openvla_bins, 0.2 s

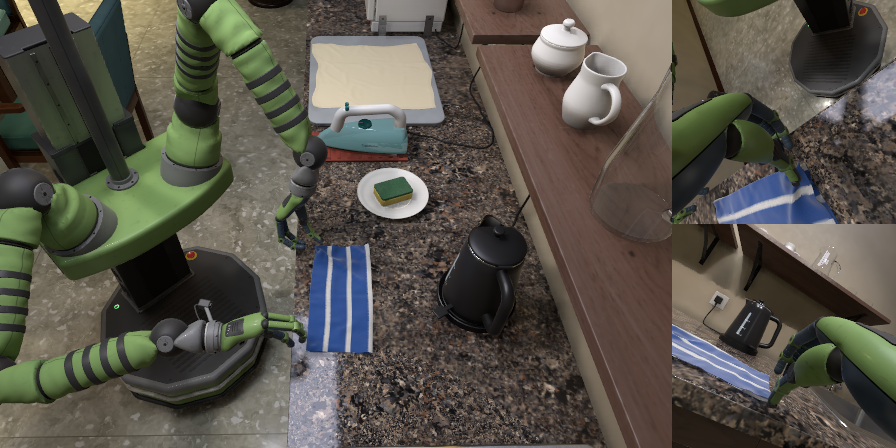R -91 246 1040, 77 37 52, 63 -51 -58, 27, tips 15 20 147, 23 62 144, 6 62 144. L -66 42 1228, 40 77 50, 92 -32 -23, 31, tips 15 -18 147, 23 -64 144, 6 -63 143. Camera 991, 1 -65 -76

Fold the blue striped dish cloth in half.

126 125 124 128 123 133 60 128 127 128 128 128 128 128 128 128 124 124 124 128 126 130 66 128 128 128 128 128 128 128 128 128
